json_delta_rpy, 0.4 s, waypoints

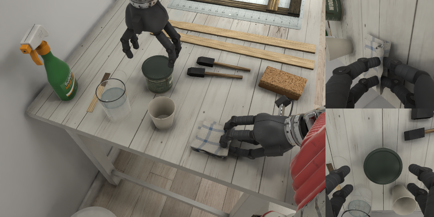R 727 -217 123, 0 0 -100, -100 0 0, 97, tips 18 -57 147, 18 56 147, -18 57 147, -18 -57 147. L 487 -90 30, 71 0 -71, -71 0 -71, 0, tips 19 9 144, 18 -6 143, -18 -7 144, -18 8 144. Camera 495 198 561, 27 -50 -82, -93 -37 -8

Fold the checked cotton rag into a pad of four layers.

{"right": {"position": {"x": 0.1, "y": 0.0, "z": 0.0}, "thumb": {"thumb_x": 0.0, "thumb_y": -0.2, "thumb_z": 0.0}, "index": {"index_x": 0.0, "index_y": 0.4, "index_z": -0.1}, "middle": {"middle_x": 0.0, "middle_y": 0.4, "middle_z": -0.1}, "ring": {"ring_x": 0.0, "ring_y": -0.3, "ring_z": 0.0}}, "left": {"position": {"x": -15.2, "y": 0.2, "z": 8.5}, "rotation": {"roll": 0.2, "pitch": 1.1, "yaw": 0.0}, "grip": 0.25, "thumb": {"thumb_x": -0.2, "thumb_y": 15.6, "thumb_z": 3.1}, "index": {"index_x": 0.0, "index_y": -19.3, "index_z": 4.4}, "middle": {"middle_x": 0.0, "middle_y": -17.9, "middle_z": 3.4}, "ring": {"ring_x": 0.0, "ring_y": 17.3, "ring_z": 3.3}}}
